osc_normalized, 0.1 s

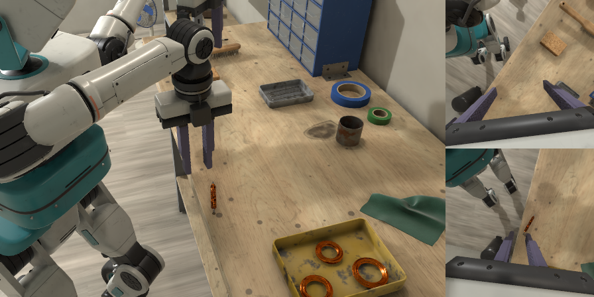R 423 64 127, 0 0 -100, 63 77 0, 32. L 276 343 206, 0 0 -100, 0 100 0, 128. Camera 768 -458 678, -37 68 -63, 88 47 -1

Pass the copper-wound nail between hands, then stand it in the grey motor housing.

[0.037, 0.046, -0.106, -0.010, -0.004, -0.136, 0.50, 0.000, 0.000, 0.000, 0.000, 0.000, 0.000, -1.00]
